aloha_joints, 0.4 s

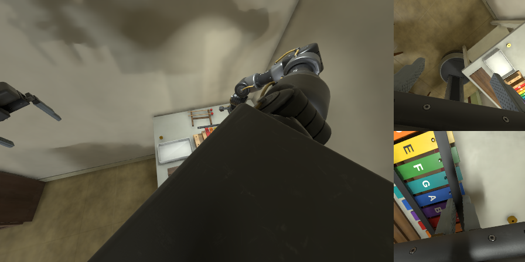R joints 27 83 -74 95 -43 -10 -134, 271 -600 101, 0 0 -100, 78 -63 0, 13. L joints 117 6 -109 71 -84 31 152, 589 102 503, 0 0 -100, 0 -100 0, 110. Torso joints 916. Base. Head -49 57. Camera 96 -53 818, 36 -41 -84, -75 -66 0
[2.041, 0.104, -1.908, 1.245, -1.462, 0.533, 2.661, 1.00, 0.477, 1.445, -1.300, 1.659, -0.757, -0.176, -2.340, 0.12, 0.916, 0.000, 0.000, 0.000, -0.851, 1.001]

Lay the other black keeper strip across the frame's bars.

[2.041, 0.103, -1.908, 1.244, -1.462, 0.533, 2.661, 1.00, 0.411, 1.490, -1.336, 1.685, -0.652, -0.164, -2.363, 0.08, 0.916, 0.000, 0.000, 0.000, -0.849, 1.001]
